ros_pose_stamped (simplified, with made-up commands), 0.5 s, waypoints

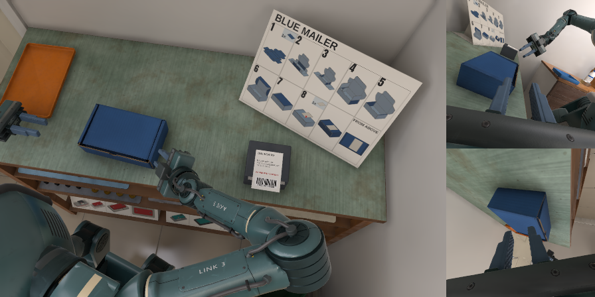R 390 -87 118, 35 74 -58, -85 -1 -52, 24. L 322 260 117, 24 -97 0, -95 -23 22, 30. Base. Camera 146 -380 984, 36 17 -92, 44 -90 1
right_pose: {position: {x: 0.3903, y: -0.0869, z: 0.1179}, orientation: {x: -0.703, y: 0.544, z: 0.097, w: 0.448}}
right_gripper: {position: 0.0243}
left_pose: {position: {x: 0.3221, y: 0.2602, z: 0.1166}, orientation: {x: 0.601, y: -0.373, z: 0.505, w: 0.495}}
left_gripper: {position: 0.0304}
base: {forward: 0.0000, left: 0.0000, turn_left: 0.000}

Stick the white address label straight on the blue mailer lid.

right_pose: {position: {x: 0.3920, y: -0.1558, z: 0.1107}, orientation: {x: -0.661, y: 0.523, z: -0.040, w: 0.536}}
right_gripper: {position: 0.0273}
left_pose: {position: {x: 0.3221, y: 0.2599, z: 0.1165}, orientation: {x: 0.600, y: -0.373, z: 0.505, w: 0.495}}
base: {forward: -0.0001, left: 0.0000, turn_left: 0.000}
